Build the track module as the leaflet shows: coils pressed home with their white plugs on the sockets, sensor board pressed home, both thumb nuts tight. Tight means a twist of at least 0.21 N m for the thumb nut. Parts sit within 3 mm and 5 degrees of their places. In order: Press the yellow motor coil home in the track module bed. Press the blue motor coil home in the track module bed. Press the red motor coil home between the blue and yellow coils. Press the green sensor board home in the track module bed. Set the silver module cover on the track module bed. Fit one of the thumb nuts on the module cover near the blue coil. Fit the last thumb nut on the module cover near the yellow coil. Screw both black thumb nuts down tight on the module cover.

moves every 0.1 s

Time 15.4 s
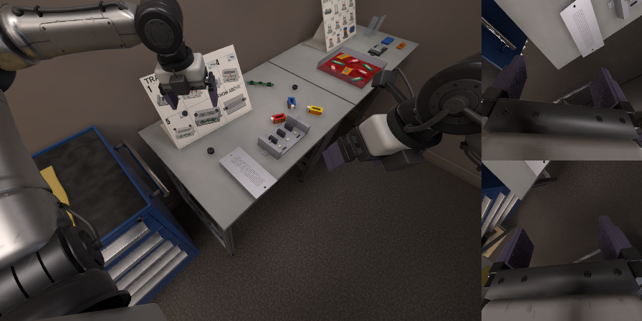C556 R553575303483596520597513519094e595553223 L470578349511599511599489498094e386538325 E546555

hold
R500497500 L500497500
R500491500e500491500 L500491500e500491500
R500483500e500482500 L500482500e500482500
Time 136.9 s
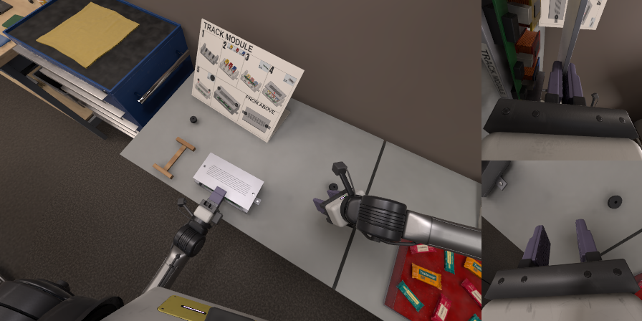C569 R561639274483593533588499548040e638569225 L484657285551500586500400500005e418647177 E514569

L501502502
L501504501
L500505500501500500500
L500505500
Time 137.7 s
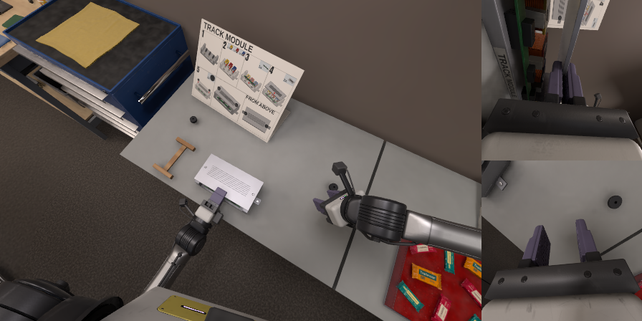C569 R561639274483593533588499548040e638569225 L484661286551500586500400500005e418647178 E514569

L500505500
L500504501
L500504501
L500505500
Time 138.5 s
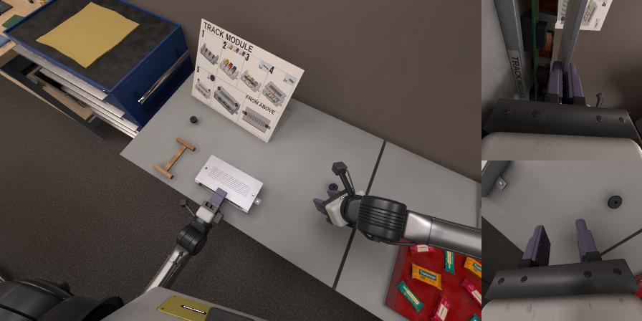C569 R561639274483593533588499548040e638569225 L484664286551500586500400500005e418648178 E514569

hold
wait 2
L500500500501500499510
L500500500500500500508
hold
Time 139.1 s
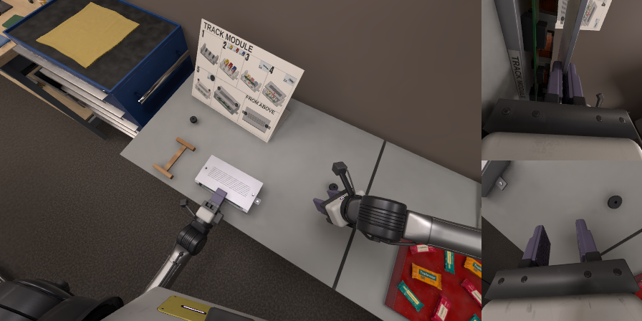C569 R561639274483593533588499548040e638569225 L484664286551500586500400500005e418648178 E514569

hold
R500500500500500500508
R503502502500499500500 L498500496
R508504506499498500500 L494500489
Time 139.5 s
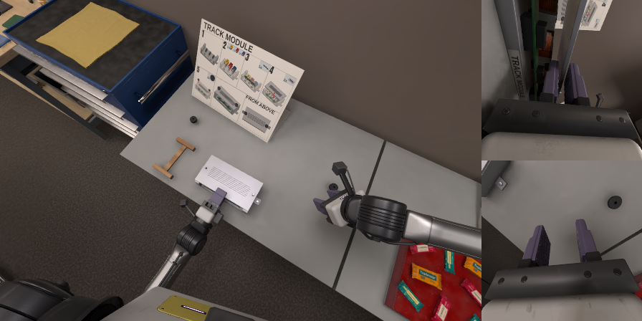C569 R561640274482593533588499548040e638569225 L484664285551500586500400500013e418647178 E514569

R514508510497492498500 L490498483
R519511513495484497500 L487495479
R522513515494476495500 L489482482
R523514515493470493500e497496511 L492464487
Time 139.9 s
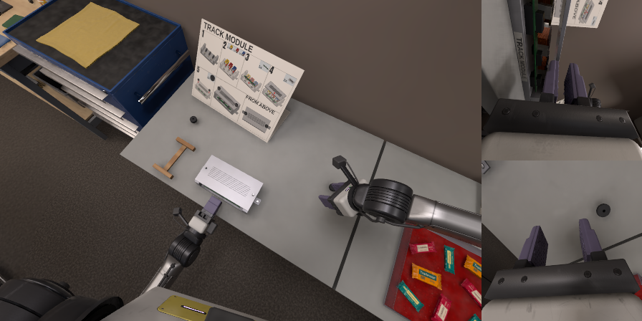C569 R569644279480595523575499566048e638566225 L479660277551500586500400500013e413642171 E514569

R522514514492467491500e494498516 L496454492e497490490
R521513514493465490500e491496521 L498454496e499492489
R522514514495466489500 L499462498e502494492
R523515514496467488500e492504518 L499475499e502497496
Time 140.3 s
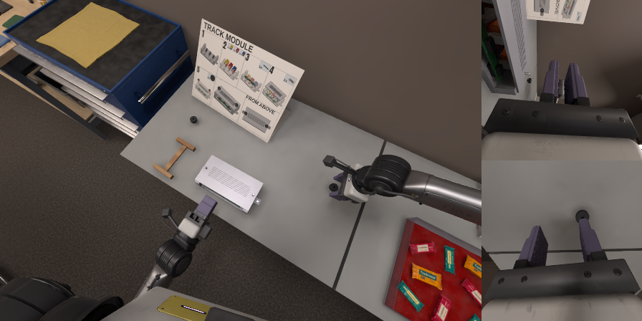C569 R578650286488599505534500594048e634565233 L478642275551500586500400500013e413638165 E514569

R521518514497471490500e494512513 L500488500e501500499
R518518513499478493500
R514516510500486495500
R509514505500493497500
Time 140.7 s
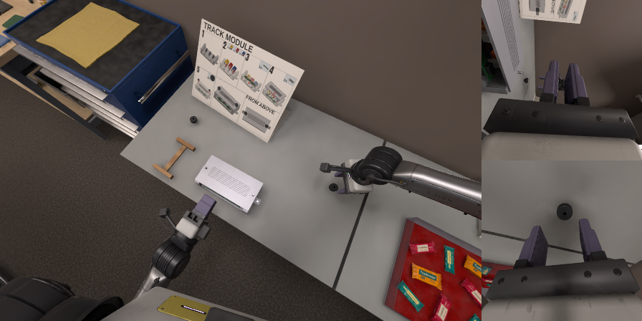C569 R586658291499600500501500600048e632569238 L478639275551500586500400500013e413637165 E514569

R504509502
hold
hold
hold
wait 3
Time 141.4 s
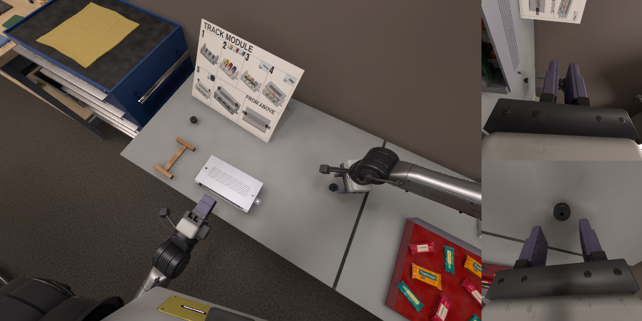C569 R587660291500600500499500600048e631570239 L478639275551500586500400500013e413637165 E514569

hold
R500504500
R500510501
R499519501
R499526501501500499500
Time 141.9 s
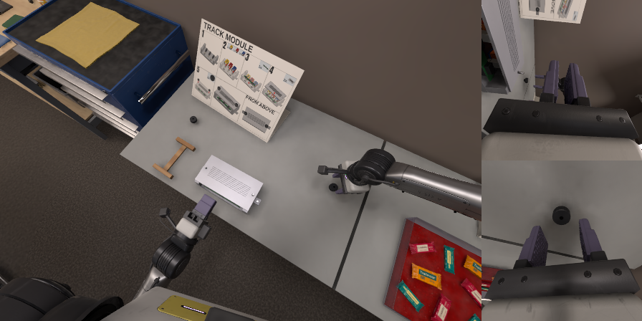C569 R587664292500600500499500600048e631572240 L478639275551500586500400500013e413637165 E514569

R500527500
R500524499500500500472 L500501499
R500517500
R500511500e497503504 L501500500
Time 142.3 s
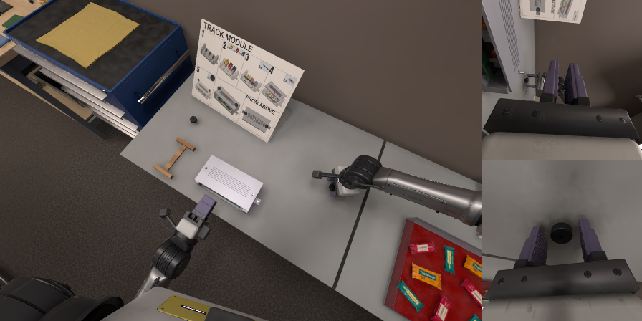C569 R587675292500600500499500600044e628578243 L478639275551500586500400500013e413637165 E514569

hold
R501501500
hold
R500500500
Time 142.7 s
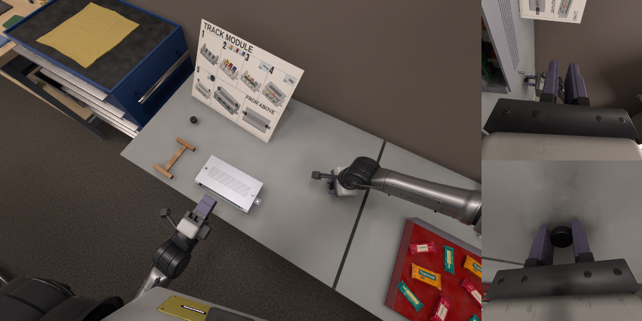C569 R587676292500600500499500600028e628578243 L478639275551500586500400500013e413637165 E514569

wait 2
R500492500
R498482500500498500500
R493469500500492500500 L500500500
R486461498500484500500
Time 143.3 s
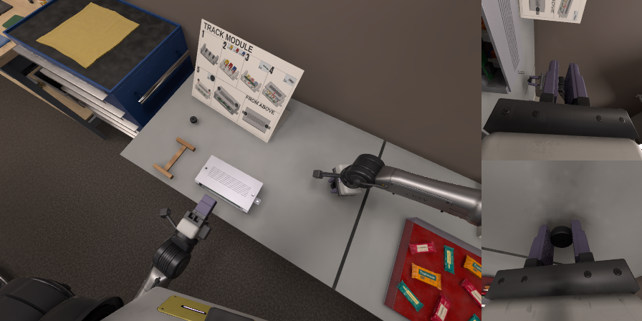C569 R586669292500600500494500600028e629574242 L478639275551500586500400500013e413637165 E514569

R477463497500476500500
R470471496500469500500e494482511
R466480496500465500500e490486517
R466487496499463500500e487490519
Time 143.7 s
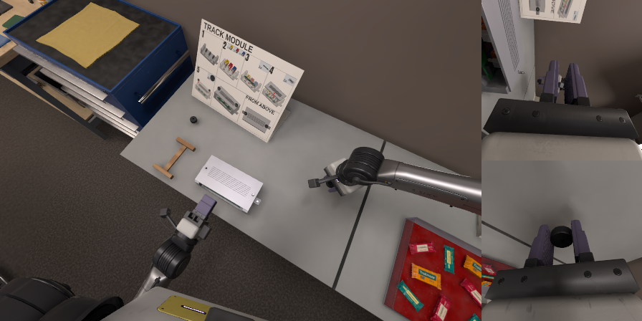C569 R574655290500600501452499588028e628567245 L478639275551500586500400500013e413637165 E514569

R467491496499461500500e486492520
R468493496500461500500e485493520
R469496496500461500500e483493521
R469498496500460500500
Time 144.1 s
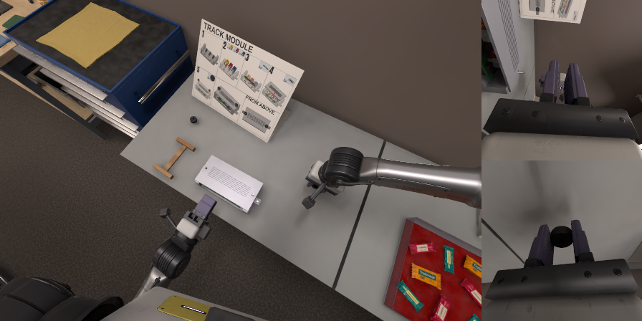C569 R560652288500600501411500546028e621563254 L478639275551500586500400500013e413637165 E514569

R469499496500460500500
R469499496500461500500
R469500496499461500500
R469499496499461500500e475495522
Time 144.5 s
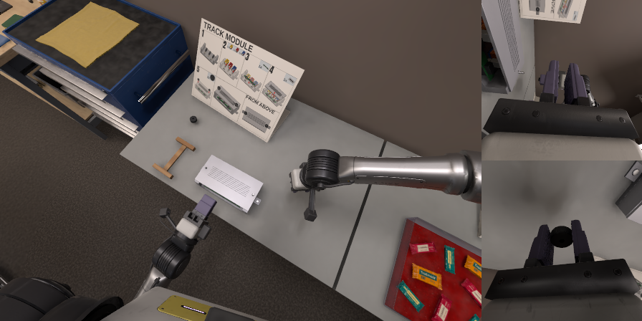C569 R546652286500600500401500489028e612562263 L478639275551500586500400500013e413637165 E514569

R468499496500461501500e474494521
R467500496500461501500
R465501496500462500500
R462501496500464500500
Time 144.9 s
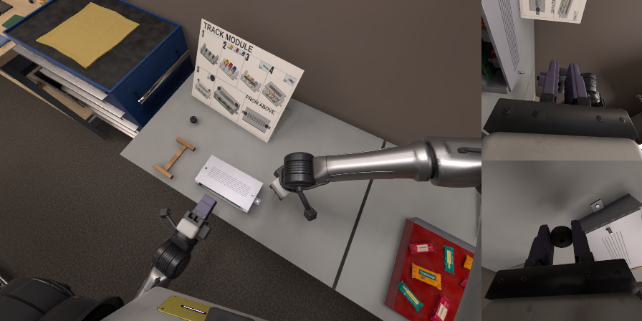C569 R532652285500600500423500436028e599561273 L478639275551500586500400500013e413637165 E514569

R459502495500468500500
R458503494500473500500
R463505495500481500500
R471506496500490501500e472505511
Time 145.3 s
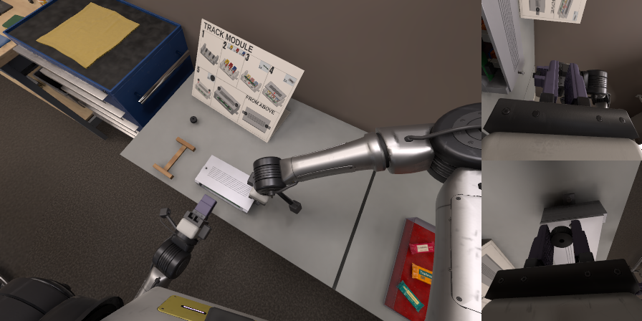C569 R515653282500600500455500411028e584563281 L478639275551500586500400500013e413637165 E514569

R483507498500496501500 Le499500500
R493506499
R499504500
hold
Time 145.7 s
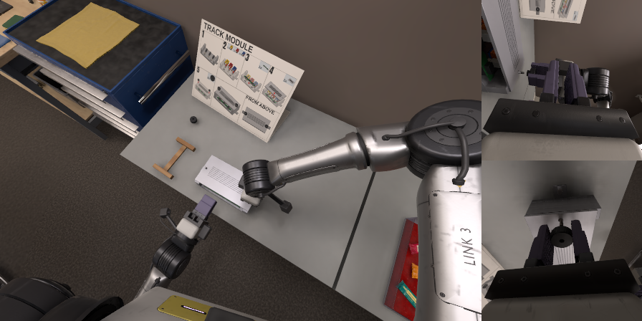C569 R510656282499600500458499409028e578564283 L478639275551500586500400500013e413637165 E514569

hold
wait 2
R500501500
R500502501
R500503500
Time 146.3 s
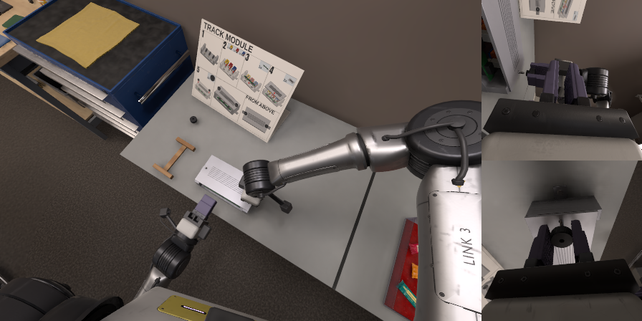C569 R510657282499600500458499409028e578565283 L478639275551500586500400500013e413637165 E514569

R500504500
R500505500
R500505500
R500504500
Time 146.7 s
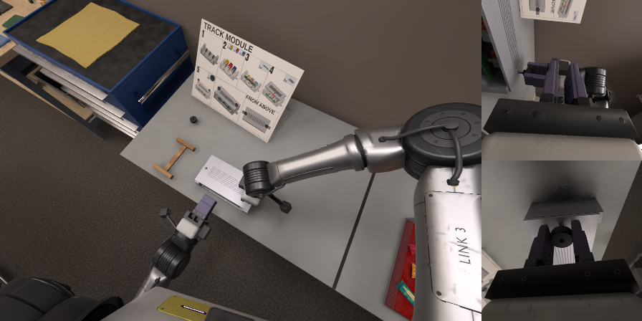C569 R510658282499600500458499409028e578566283 L478639275551500586500400500013e413637165 E514569

R500505500
R500507500
R500500500
hold
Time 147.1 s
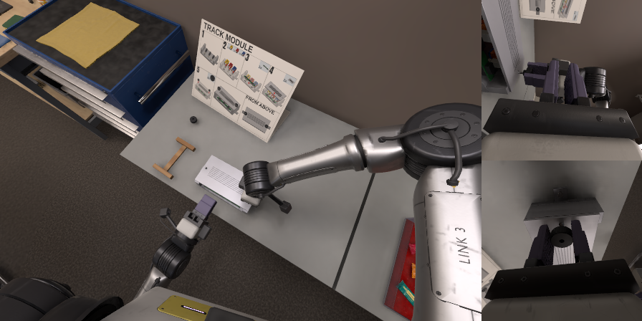C569 R510658282499600500458499409028e578566283 L478639275551500586500400500013e413637165 E514569

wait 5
R500501500
R500502500
R500503500
hold
hold
hold
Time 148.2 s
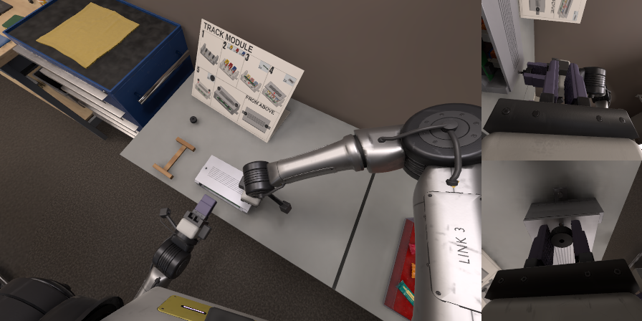C569 R510659282499600499458499409028e578566283 L478639275551500586500400500013e413637165 E514569

hold
R500501500
R500502500
R499503500
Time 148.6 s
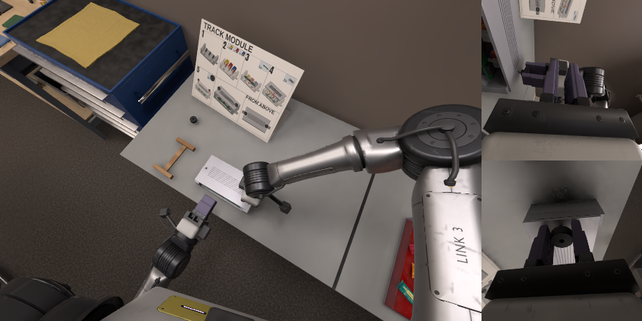C569 R510660282499600500458499409028e578567283 L478639275551500586500400500013e413637165 E514569

R500504500
R500504501
R499504501
R499504501
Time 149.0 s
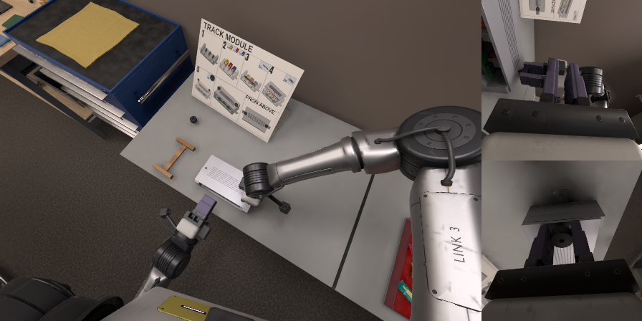C569 R510661282499600500458499409028e578568283 L478639275551500586500400500013e413637165 E514569

hold
R500504500
hold
R500504500500500499500
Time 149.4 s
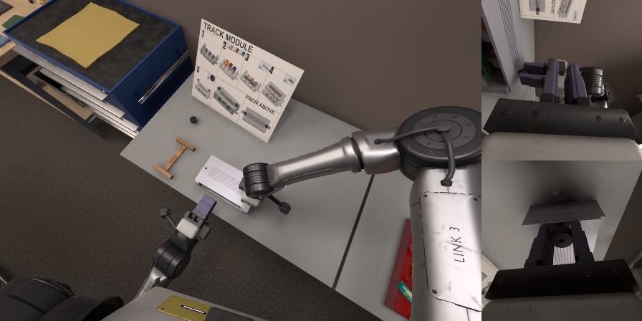C569 R510661282499600500458499409028e578568283 L478639275551500586500400500013e413637165 E514569

R500503500
hold
R500500500500500500500
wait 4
L500501504497502497535
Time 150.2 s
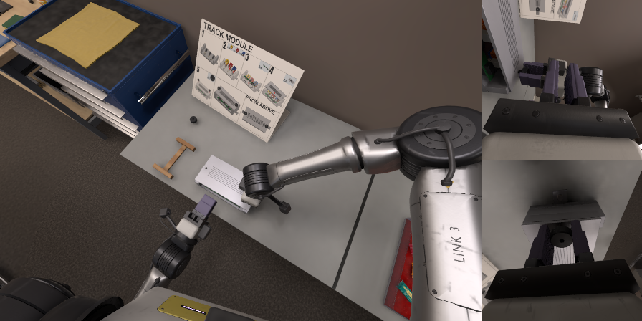C569 R511661282500600500458500409028e578568283 L478639275551500586500400500013e413637165 E514569

L500502509493505493500
L500503516487508489500
L501503521482511485500
L501504527476513484500
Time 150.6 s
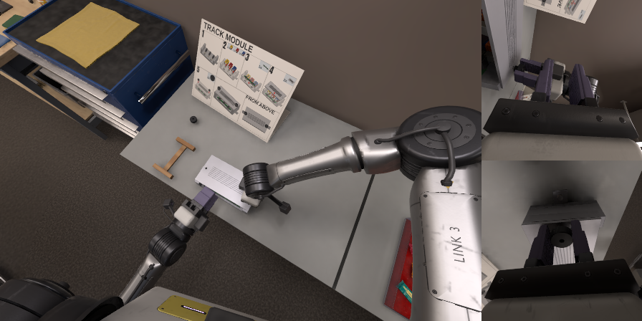C569 R511661282500600500458500409028e578568283 L478640281561505579485403518030e404643178 E514569

L500506531472515485500
L500506533469515487500
L498506534468514491500e468500576
L497507535467511496500e478497572
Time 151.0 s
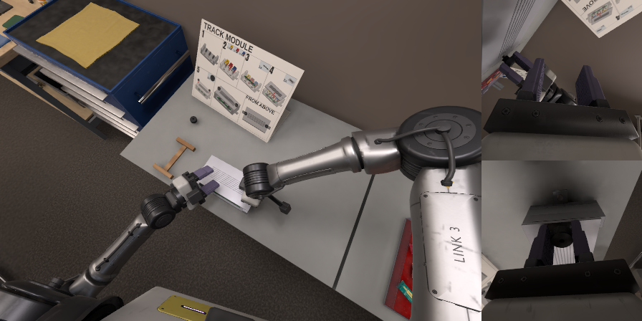C569 R511661282500600500458499409028e578568283 L478643295578523558476425562048e388646209 E514569

L495507535466508500500e485494569
L493507536466505504500e494493566
L490506537467501508500e501493562
L488506537469497512500
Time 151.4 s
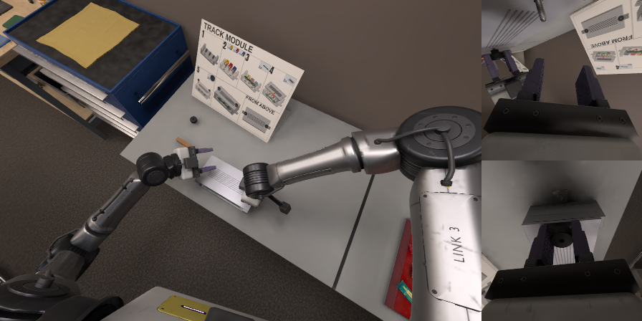C569 R511661282500600499458499409028e578568283 L475646311580550533484465592048e384643237 E514569

L487506537470493514500
L485504538472488516500
L484503538475484517500
L483502538478481518500
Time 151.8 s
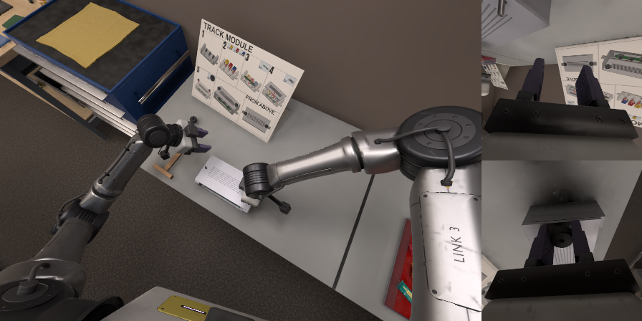C569 R511661282500600499458499409028e578568283 L469648327562577518471500596048e389638260 E514569

L483501537480478518500
L482499537482475517500
L482498535484473516500
L482497534486472516500
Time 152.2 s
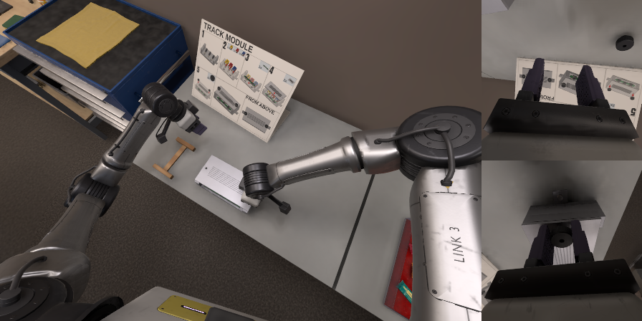C569 R511661282500600499458499409028e578568283 L461648343535593511437514577048e397632277 E514569

L482495534488470515500
L483494533489468514500
L482495532491468513500e515478527
L484502528493470511500e513481522
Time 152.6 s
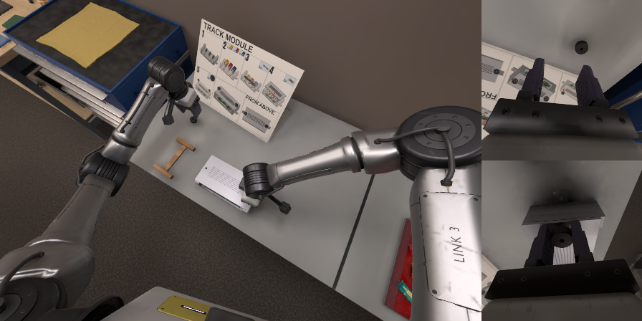C569 R510661282500600500458499409028e578568283 L453645358511599505408508538048e406624290 E514569

L485511524495474508500
L491526516496480505500
L495536510498487504500
L498532504499494502500
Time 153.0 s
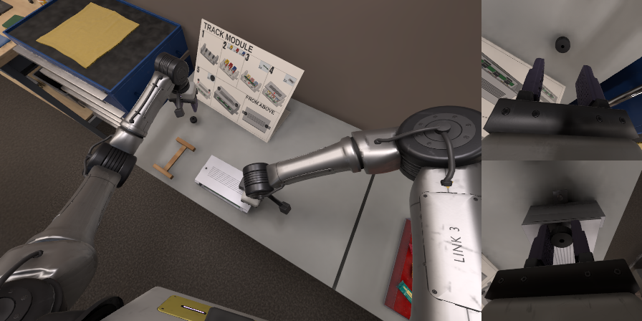C569 R511661282500600500458499409028e578568283 L448655365500600500400500507048e412622294 E514569

L500521501
L500510500501500500500
L500504500
hold
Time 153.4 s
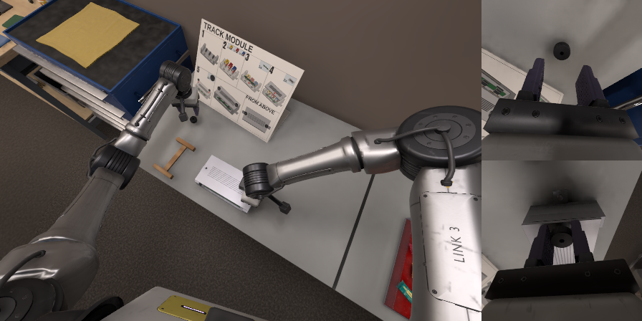C569 R511661282500600500458500409028e578568283 L448660366500600500400500505048e413623293 E514569

hold
L500505499
L500510499
L500519499
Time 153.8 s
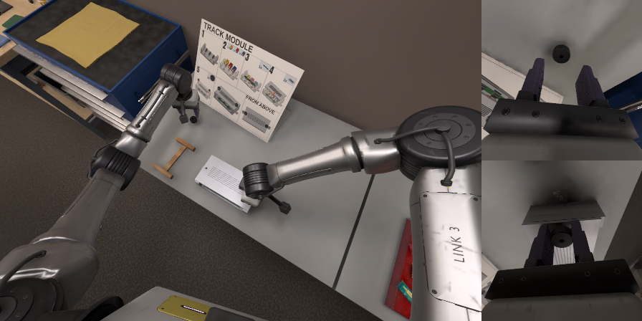C569 R511661282500600500458500409028e578568283 L448663366500600500400500505048e413624292 E514569

L501526500500501499500
L501528500
L500525500500500500472
L499517500
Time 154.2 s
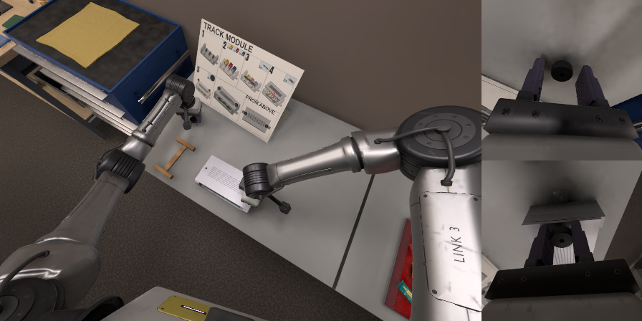C569 R511661282500600500458500409028e578568283 L448674366500600499400500506048e415626291 E514569

L500510500
L500505500
hold
hold
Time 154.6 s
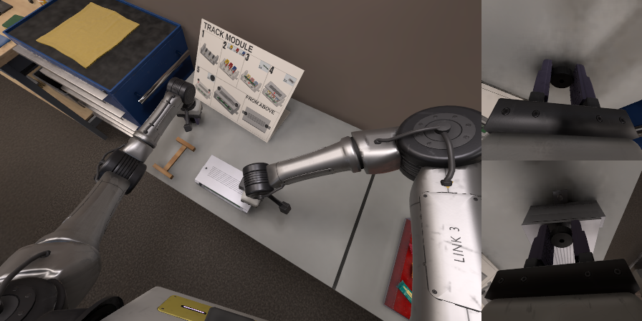C569 R511661282500600500458500409028e578568283 L448676366500600500400500506029e416627291 E514569

hold
L500492500
L501482499
L502469494501496500500
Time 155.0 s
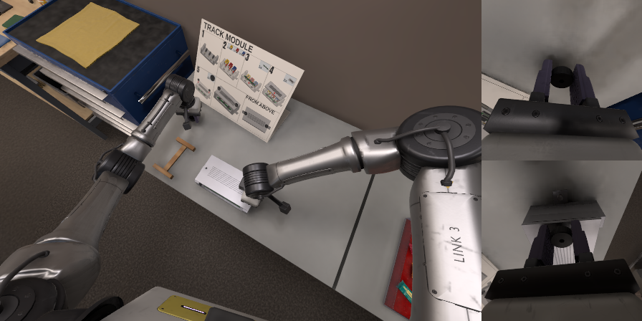C569 R511661282500600500458500409028e578568283 L449671365500600500400500505028e415626291 E514569

L505460487500492500500
L508460474500487500500
L512466464500482500500e485507488
L514478456499478500500e480504488
